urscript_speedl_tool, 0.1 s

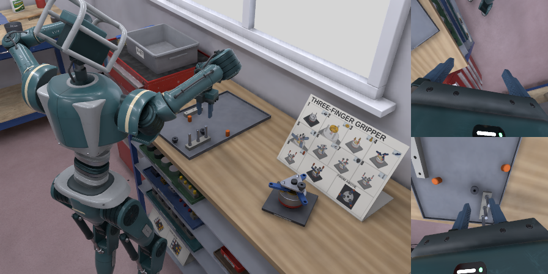R -11 896 1373, 0 100 -1, 86 0 -51, 42. L -494 735 1478, 0 100 0, -100 0 4, 110. Base. Camera 1023, -1 60 80, 100 1 0

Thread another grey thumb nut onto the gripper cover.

speedl(in_tool([0.017, -0.029, 0.123, -0.01, -0.03, -0.06]), a=5) # right
rq_move(157) # right
speedl(in_tool([0.000, 0.000, 0.000, 0.00, 0.00, 0.00]), a=5) # left
rq_move(0) # left
set_base([0.000, 0.000, 0.00])
